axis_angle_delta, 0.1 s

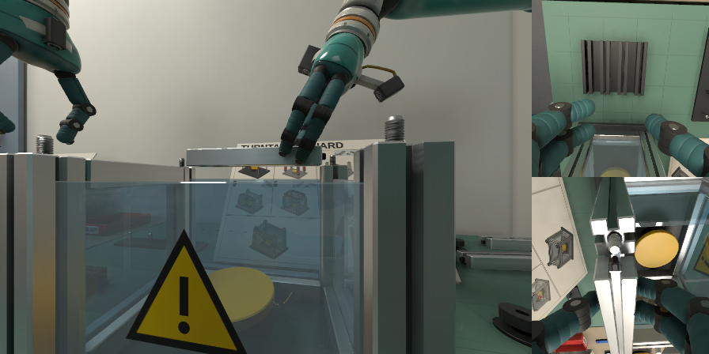R 405 -136 208, 18 40 -90, -90 44 2, 23, tips 0 -23 145, 12 18 146, -12 17 146. L 498 194 237, -1 0 -100, 88 -48 -1, 43, tips 0 31 145, 12 -30 146, -12 -30 146. Base. Head -17 0. Camera 187 -27 172, 96 -30 0, -30 -96 0

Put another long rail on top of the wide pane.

right position: 0.0 0.1 -0.4; rotation: 0.89 -0.44 0.13 0.1; gripper: 0.8; thumb: 0.0 3.0 -1.4; index: 0.0 -2.3 -0.9; middle: 0.0 -2.8 -1.5
left gripper: 4.4; thumb: 0.0 0.1 0.0; index: 0.0 0.1 0.0; middle: 0.0 0.1 0.0
base: 0.0 0.0 0.0
head: 0.2 0.0
